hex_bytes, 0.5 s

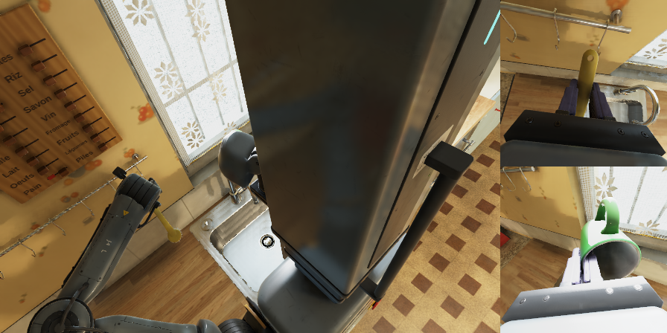R -154 845 716, -84 46 27, 30 0 95, 9. L -455 780 533, -40 75 52, 79 0 62, 24. Base. Camera 1325, -12 78 61, 99 15 0

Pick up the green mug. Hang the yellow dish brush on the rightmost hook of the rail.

88059FA2EA6F925644FEE89B8C99338324FE7C2FF3801804800
